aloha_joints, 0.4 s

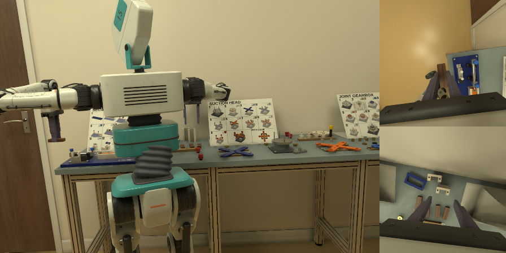R joints 77 50 -64 76 -101 104 -142, 535 -368 140, -1 1 -100, -26 -96 0, 70. L joints 80 93 -69 126 -83 99 -74, 312 404 168, 0 1 -100, 95 -31 0, 24. Torso joints 368. Base. Camera -1137 151 434, 94 -28 -18, -30 -95 -5
[1.394, 1.619, -1.199, 2.205, -1.455, 1.725, -1.288, 0.19, 1.347, 0.870, -1.119, 1.328, -1.770, 1.811, -2.471, 0.55, 0.368, 0.000, 0.000, 0.000]

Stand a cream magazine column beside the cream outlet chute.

[1.394, 1.620, -1.199, 2.203, -1.455, 1.724, -1.289, 0.00, 1.337, 0.803, -1.142, 1.202, -1.821, 1.749, -2.481, 0.55, 0.368, 0.000, 0.000, 0.000]
